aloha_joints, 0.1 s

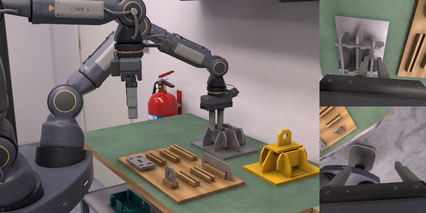R joints -36 13 -5 92 -16 86 14, 383 -100 307, 0 0 -100, 34 -94 0, 110. L joints 23 38 -5 70 -16 64 -66, 514 469 89, 0 0 -100, -71 -70 0, 21. Torso joints 528. Base. Camera 704 -1080 575, -24 94 -25, 97 24 -2
[0.403, 0.661, -0.089, 1.223, -0.287, 1.115, -1.155, 0.19, -0.622, 0.226, -0.084, 1.605, -0.282, 1.498, 0.239, 1.00, 0.528, 0.000, 0.000, 0.000]

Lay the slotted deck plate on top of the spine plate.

[0.388, 0.624, -0.088, 1.222, -0.288, 1.155, -1.151, 0.19, -0.623, 0.226, -0.084, 1.605, -0.281, 1.498, 0.239, 1.00, 0.528, 0.000, 0.000, 0.000]
